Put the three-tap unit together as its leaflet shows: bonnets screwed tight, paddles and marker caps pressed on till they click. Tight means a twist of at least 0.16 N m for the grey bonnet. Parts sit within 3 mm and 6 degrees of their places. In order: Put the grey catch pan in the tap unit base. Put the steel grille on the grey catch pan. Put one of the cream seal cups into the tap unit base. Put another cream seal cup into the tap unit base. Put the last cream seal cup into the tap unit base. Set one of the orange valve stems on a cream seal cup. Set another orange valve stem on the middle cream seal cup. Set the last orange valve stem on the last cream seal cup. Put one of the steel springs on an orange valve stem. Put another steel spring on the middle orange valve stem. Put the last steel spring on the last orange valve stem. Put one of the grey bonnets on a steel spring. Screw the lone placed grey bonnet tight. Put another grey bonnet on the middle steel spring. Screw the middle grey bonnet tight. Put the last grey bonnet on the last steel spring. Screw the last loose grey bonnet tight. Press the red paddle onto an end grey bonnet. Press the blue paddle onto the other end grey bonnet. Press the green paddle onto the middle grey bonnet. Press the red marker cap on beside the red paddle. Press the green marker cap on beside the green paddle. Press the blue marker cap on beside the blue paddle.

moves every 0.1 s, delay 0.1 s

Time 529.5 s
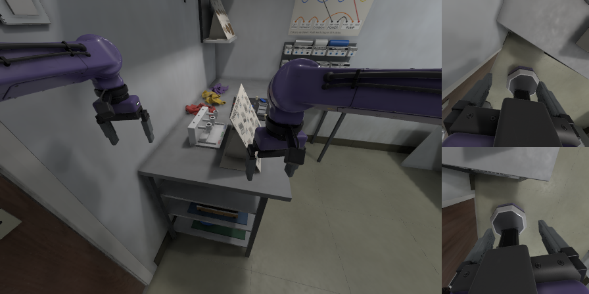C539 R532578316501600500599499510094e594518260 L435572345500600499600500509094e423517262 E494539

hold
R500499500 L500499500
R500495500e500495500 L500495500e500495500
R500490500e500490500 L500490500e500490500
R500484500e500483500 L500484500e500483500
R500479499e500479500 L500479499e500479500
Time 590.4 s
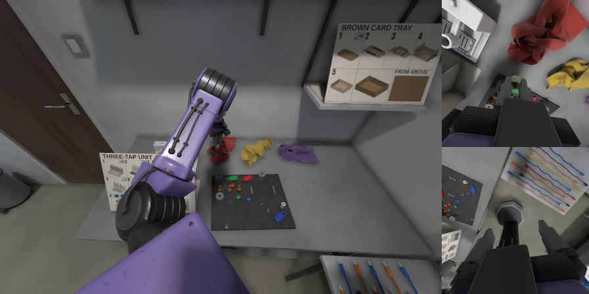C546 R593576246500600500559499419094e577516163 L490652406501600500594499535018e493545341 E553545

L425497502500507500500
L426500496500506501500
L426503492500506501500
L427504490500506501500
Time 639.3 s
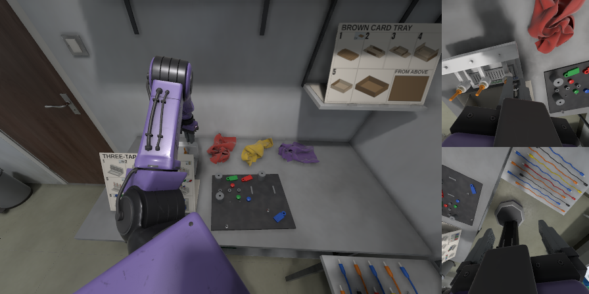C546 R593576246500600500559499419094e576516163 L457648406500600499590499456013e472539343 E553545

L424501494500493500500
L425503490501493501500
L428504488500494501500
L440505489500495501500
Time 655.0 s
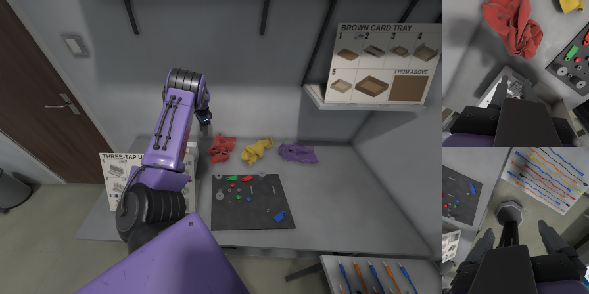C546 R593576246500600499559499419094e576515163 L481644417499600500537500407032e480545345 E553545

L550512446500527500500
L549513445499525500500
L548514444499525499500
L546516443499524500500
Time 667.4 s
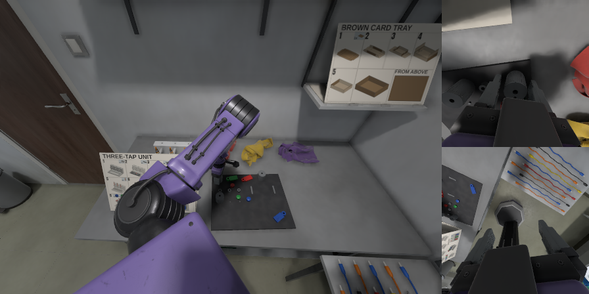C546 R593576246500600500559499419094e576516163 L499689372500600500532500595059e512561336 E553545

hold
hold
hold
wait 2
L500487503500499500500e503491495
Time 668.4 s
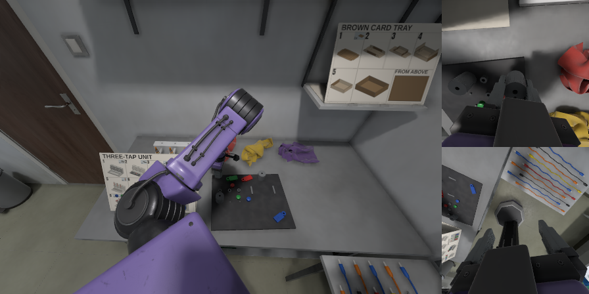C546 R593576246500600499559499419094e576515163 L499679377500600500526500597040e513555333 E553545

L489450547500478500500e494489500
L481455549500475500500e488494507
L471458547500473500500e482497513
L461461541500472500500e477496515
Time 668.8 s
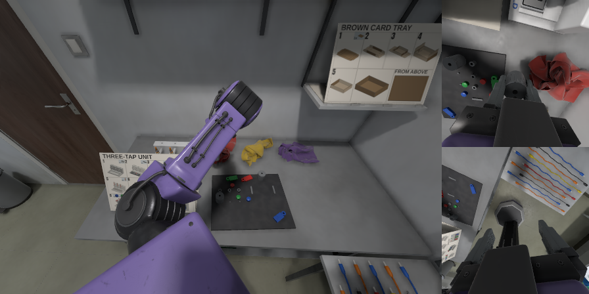C546 R593576246500600499559499419094e576516163 L493659395500600500494500600040e509550334 E553545

L453464533500471500500e474496516
L444469525500472500500e471495516
L437474518500473500500e469496516
L431480511500475500500e467497515
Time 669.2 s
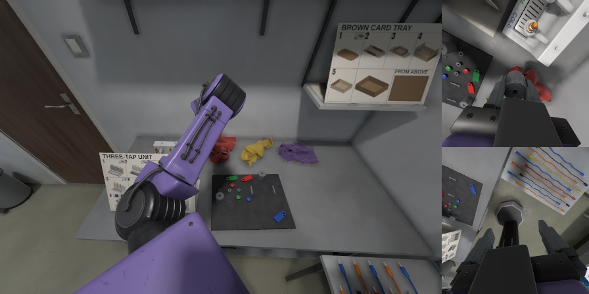C546 R593576246500600500559499419094e576516163 L477648405501600500464500593040e502549338 E553545

L428485505501477501500
L427488499501479501500
L427490494500480501500
L428493491500481500500
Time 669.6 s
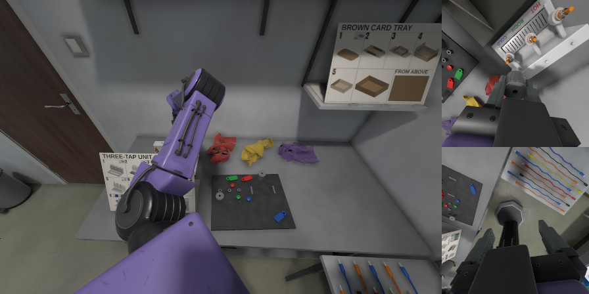C546 R593576246500600499559499419094e576516163 L451643407500600501438500579040e490548343 E553545

L429497489500482500500e463505510
L430502487500483500500e463509509
L433507486500485501500e464512508
L447514488500488501500e469514507
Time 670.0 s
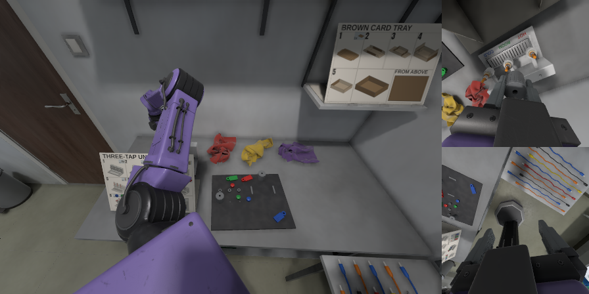C546 R593576246500600500559499419094e576515163 L425642404501600500422500563040e476549347 E553545

L465518492501492501500
L483514496
L494507498
L500501499500500500500
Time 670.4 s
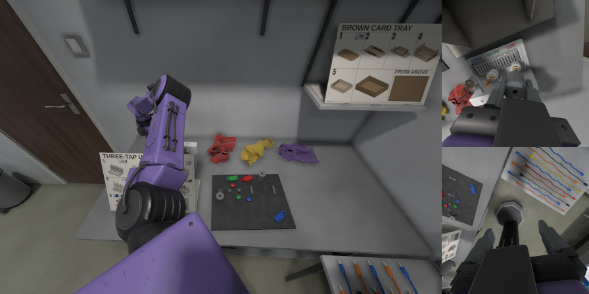C546 R593576246500600500559499419094e577516163 L413647401500600501417500555040e467554350 E553545

hold
hold
L500506500
L499512500
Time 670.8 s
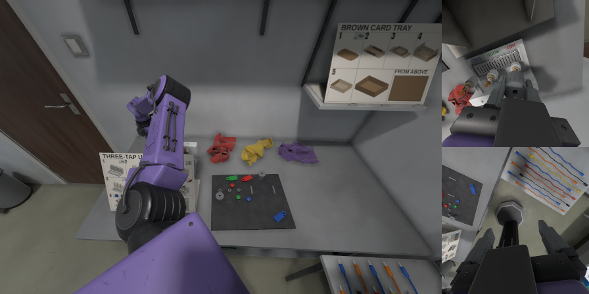C546 R593576246500600499559499419094e576516163 L413647401500600501417500555040e466554350 E553545

L499517500
L500519501
L501519501
L501517501
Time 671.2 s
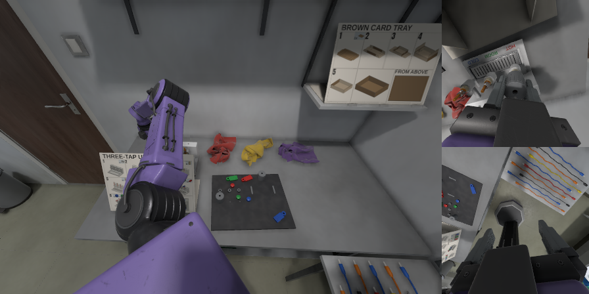C546 R593576246500600499559499419094e576516163 L413654401500600500417500555040e465557350 E553545

L500513500
L500509501
L500506500
L500504500
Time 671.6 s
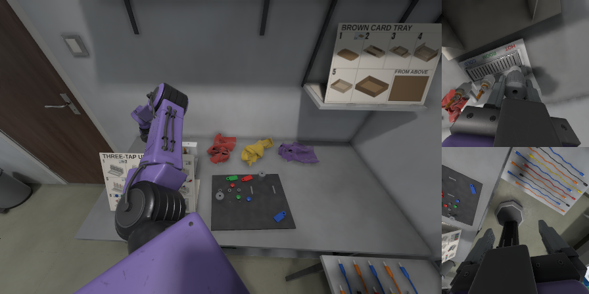C546 R593576246500600499559499419094e576516163 L413658401500600500417500555040e464560351 E553545

hold
hold
hold
L500504499
L501509499
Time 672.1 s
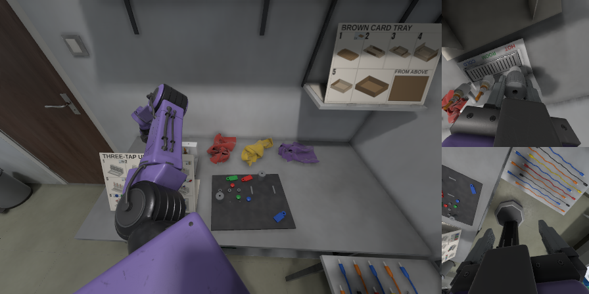C546 R593576246500600499559499419094e576516163 L413659401500600501417500555040e463560351 E553545

L501511499
L500509500
L500505500
L500504500500502500500
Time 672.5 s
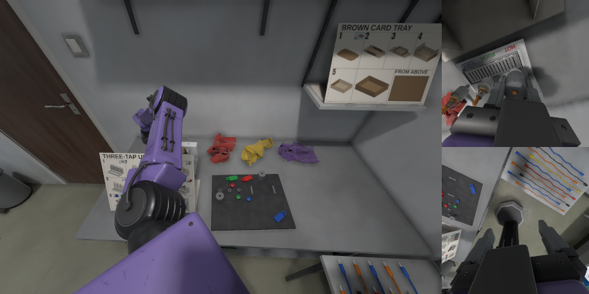C546 R593576246500600500559499419094e576516163 L413662401500600500417500555040e463562352 E553545

L500504500500513500500
L501504500500528500500e500500500
L501504499500545500500e498499500
L501504499500557500500e497497499
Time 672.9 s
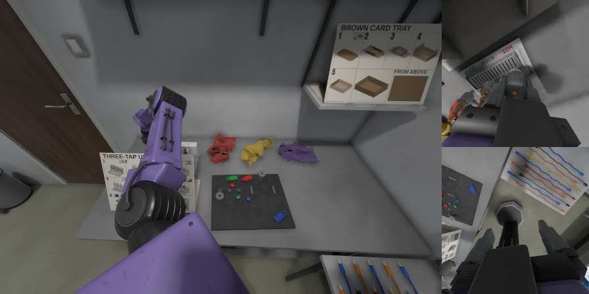C546 R593576246500600500559500419094e576516164 L413662401500600500430500572040e462562352 E553545

L501504499500563500500e494496499
L501504499500565500500e493494498
L501504499500566500500e491494498
L501504499500567500500e492495498
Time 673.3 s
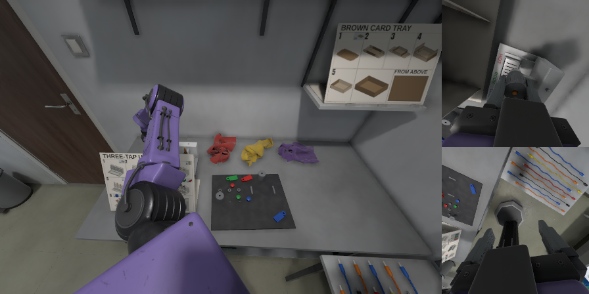C546 R593576246500600500559499419094e576516164 L413662401500600500501500600040e461560352 E553545

L501504498500566500500e492495498
L501504498500566500500e491495498
L501504499500566500500e490495497
L501503499500566500500
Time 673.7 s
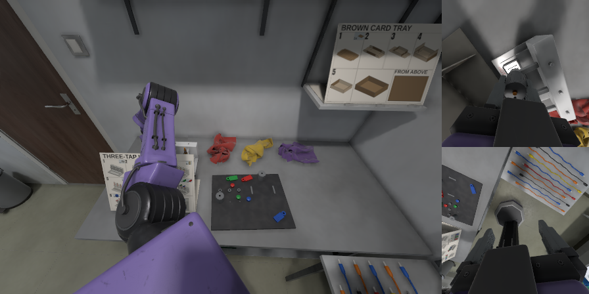C546 R593576246500600500559499419094e576516164 L412662400500600500581500559040e457558350 E553545

L501503499500566500500
L500503499500567500500
L500503499500567500500
L501503499500566500500
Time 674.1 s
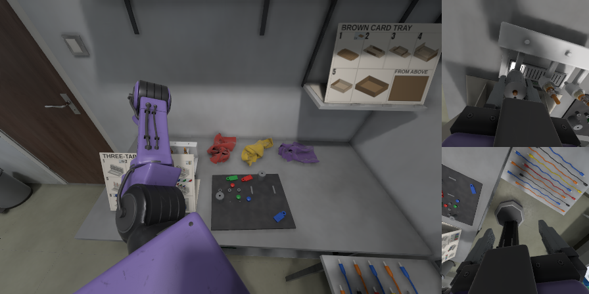C546 R593576246500600500559499419094e576516164 L412662401500600500600500491040e453556349 E553545

L501503499500566500500
L501503499500566500500
L501503499500566500500e488498496
L501503500500566500500
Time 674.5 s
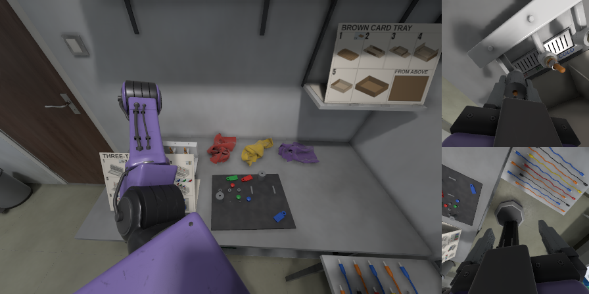C546 R593576246500600500559499419094e577516164 L412662401500600500561500421040e448554347 E553545

L500503500500566500500
L500502500500566500500
L500502500500566500500
L501502500500563500500
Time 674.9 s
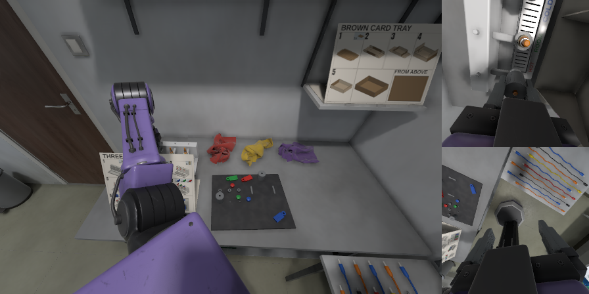C546 R593576246500600500559499419094e576516164 L412663402500600500484500401040e443554345 E553545

L501502500500544500500
L501502499500522500500
hold
hold
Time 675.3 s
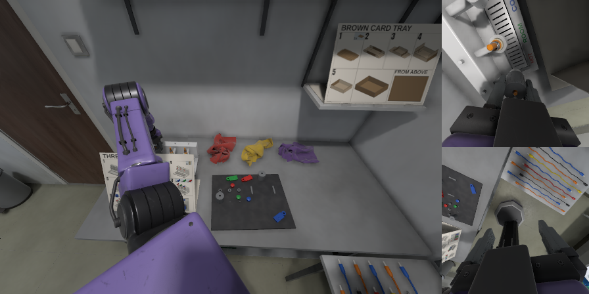C546 R593576246500600500559499419094e577516164 L412663402500600500439500421040e439554344 E553545

hold
L500502499500500500514
L500502499500500500511
L500501500
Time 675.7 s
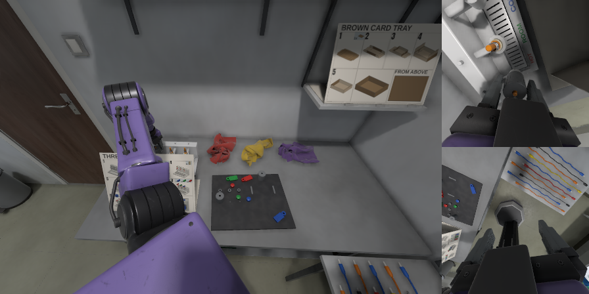C546 R593576246500600499559499419094e576516164 L412663401500600500439500421054e439554344 E553545

hold
L500499500500498500500
L500499500500486500500
L500500500500472500500
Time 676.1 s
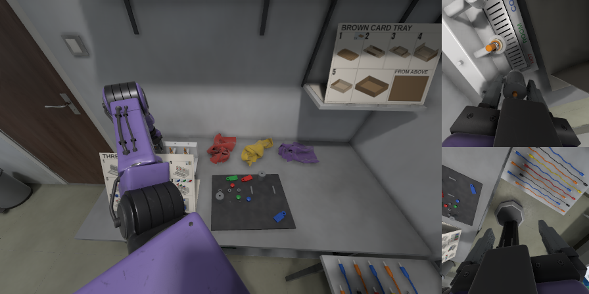C546 R593576246500600499559499419094e576516163 L412663401500600500440500420051e439554344 E553545

L500500500500455500500
L500500500500444500500
L500499500500437500500
L501499499500435500500
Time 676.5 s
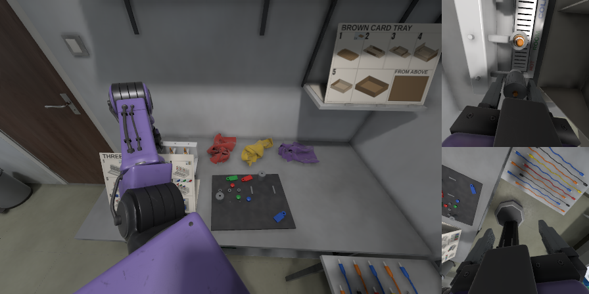C546 R593576246500600499559499419094e576516163 L412663401500600500493500400051e442554345 E553545

L501499499500435500500
L501499500500435500500
L500500500500434500500e517505507
L500499500500434500500
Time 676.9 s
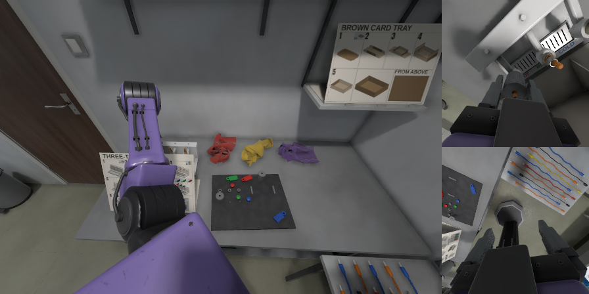C546 R593576246500600499559499419094e576516163 L412663401500600500569500427051e447554347 E553545

L500500499500435500500
L500499499500435500500
L500500499500435500500
L500500500500434500500
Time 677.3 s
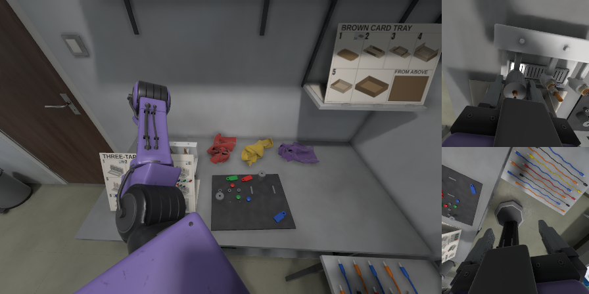C546 R593576246500600499559499419094e576516163 L412663400500600500600500501051e453556349 E553545

L500500500500435499500
L500499500500435499500
L500499500500435500500e513508504
L500499500500434500500
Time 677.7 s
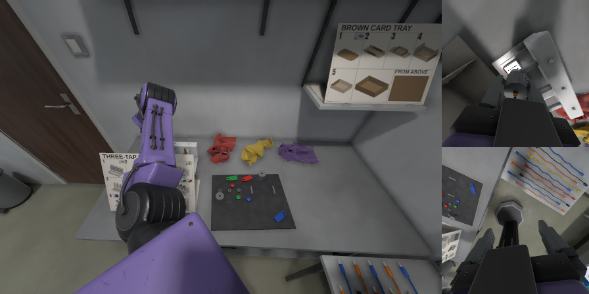C546 R593576246500600499559499419094e576516163 L412663400501600500567500574051e456558350 E553545

L500500500500434500500
L500500500500434500500
L501499500500435500500
L501499499500435500500
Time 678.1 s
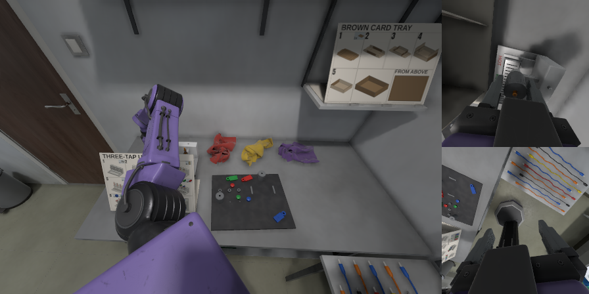C546 R593576246500600499559499419094e576516163 L413663400500600500490500600051e460560351 E553545

L500499499500435500500
L499500500500438500500e506507502
L500499500500457500500
L500500500500479500481
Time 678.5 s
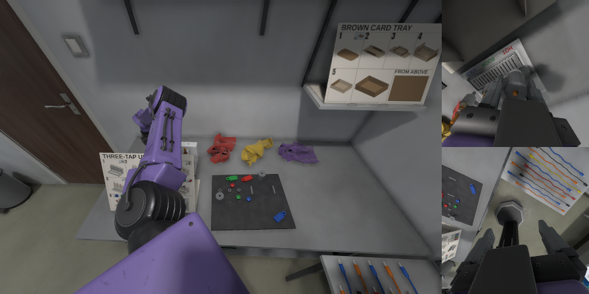C546 R593576246500600499559499419094e576516163 L413662401500600500423500563051e462562352 E553545

hold
hold
hold
L501500500500503500500
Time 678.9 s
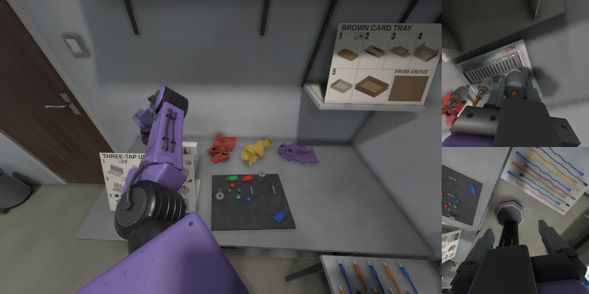C546 R593576246500600499559499419094e576516163 L413662401500600500416500555040e463563352 E553545

L501500500500514500500
L501500500500528500500
L501500500500545500500
L501500500500557500500
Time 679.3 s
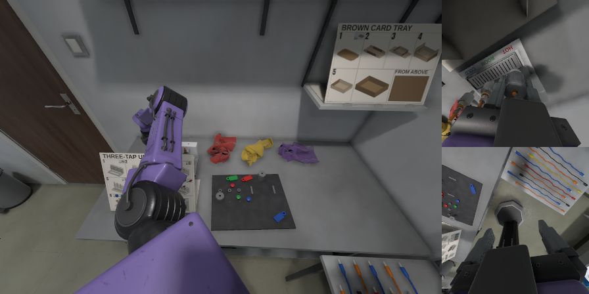C546 R593576246500600499559499419094e577516163 L413662401500600500430500572040e463562352 E553545

L501501500500563500500e495495498
L501501500500565500500
L501501500500566500500
L501501500500567500500e493495498
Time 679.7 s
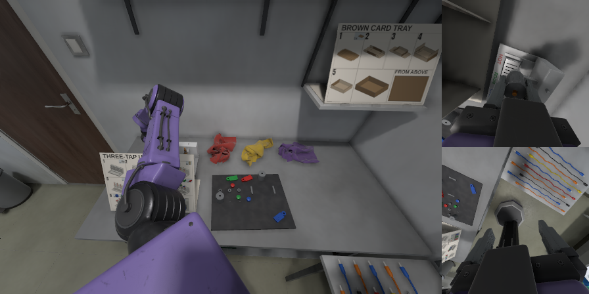C546 R593576246500600500559499419094e577516164 L413663400500600500511500599040e460560351 E553545

L501501499500567500500
L501501499500566500500
L501500499500566500500
L501500499500566500500
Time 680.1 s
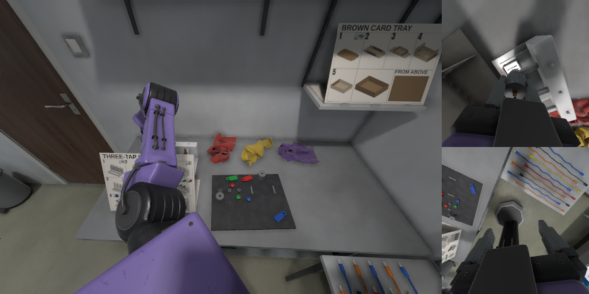C546 R593576246500600499559499419094e577516163 L412663400500600500574500567040e458558350 E553545

L501500499500566500500e490495497
L501500499500566500500
L501500499500566500500
L501500499500566500500
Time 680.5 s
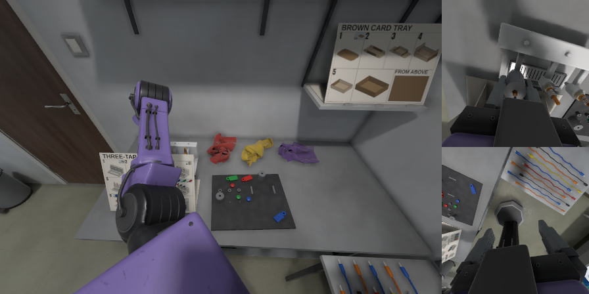C546 R593576246500600499559499419094e577516163 L412663401500600500600500491040e454556349 E553545

L501500499500566500500
L501500499500566500500
L501500499500566500500
L501500499500566500490e488498496
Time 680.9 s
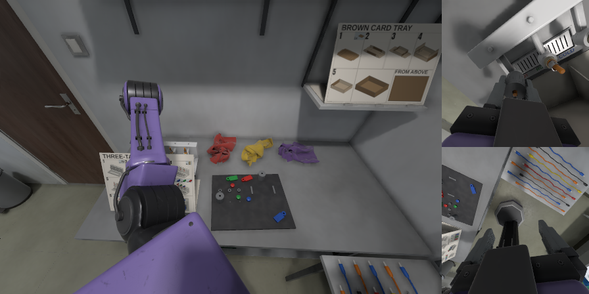C546 R593576246500600499559499419094e577516163 L412663401500600500561500421040e449554347 E553545

L501500499500566500500
L501501500500566500500
L501500500500566500500
L501500499500562500500
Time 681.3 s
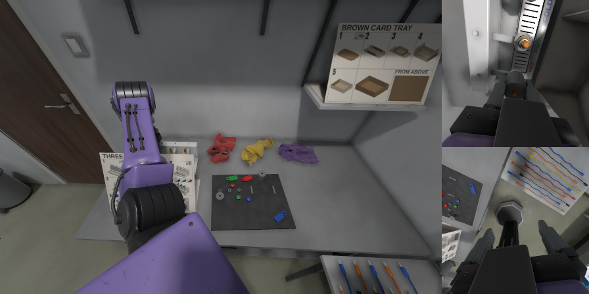C546 R593576246500600499559499419094e577516163 L412663401500600500483500401040e444553345 E553545

L501500500500543500500
L501500500500522500500
hold
hold
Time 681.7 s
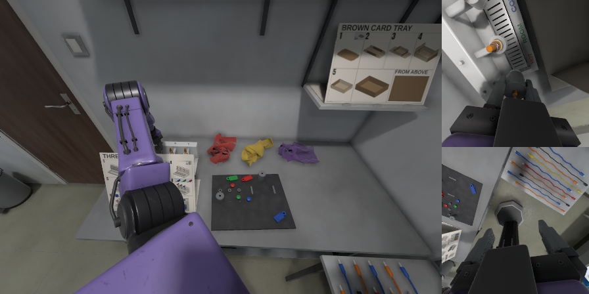C546 R593576246500600499559499419094e577516163 L413663401500600500439500421040e440553344 E553545

hold
L501500500500499500514
L501500500500499500511
hold
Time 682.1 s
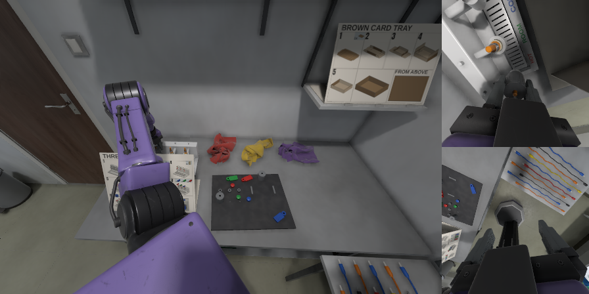C546 R593576246500600499559499419094e577516163 L413663401500600500439500421054e440553344 E553545

hold
L500500499500498500500
L499500499500486500500
L500500500500472500500
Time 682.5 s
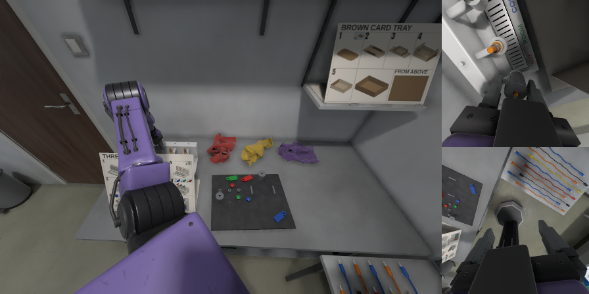C546 R593576246500600499559499419094e576516163 L413663401500600500440500420051e440553344 E553545

L500500500500455500500
L500500500500444500500
L500500500500437500500
L500500500500435500500
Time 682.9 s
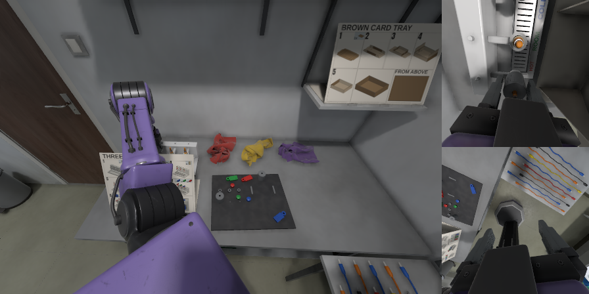C546 R593576246500600499559499419094e576516163 L412663401500600500493500400051e443553345 E553545

L500500500500434500500
L500500500500435500500
L500499500500435500500
L500499500500435500500
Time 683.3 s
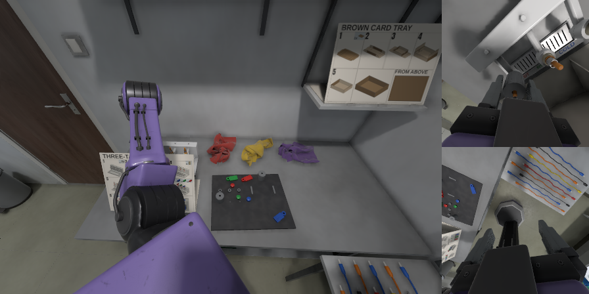C546 R593576246500600499559499419094e576516163 L412663401500600500576500435051e449555347 E553545

L500499500500434500500e516506506
L501500500500435500500
L500500500500435500500
L500500500500435499500
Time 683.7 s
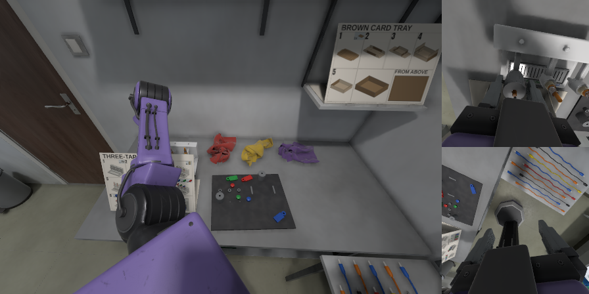C546 R593576246500600499559499419094e576516163 L412663401500600500600500501051e454556349 E553545

L500500500500434499500
L500500499500434500500
L500499499500435500500
L500499500500435500500e512507503
